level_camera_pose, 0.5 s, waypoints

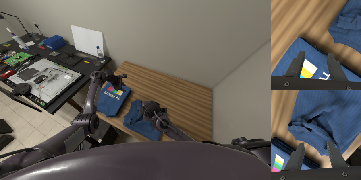R 64 595 241, -5 95 32, 9 32 -94, 44. L -95 615 465, 37 91 19, 8 17 -98, 44. Base. Head -5 54. Camera 802, 0 81 58, 100 0 0
R516649310495595532509532406044 L476654366537591519508517402044 B500500500 E500500

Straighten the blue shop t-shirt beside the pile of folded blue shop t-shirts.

R528651316489595530525532409044 L472657362534587537522530407044
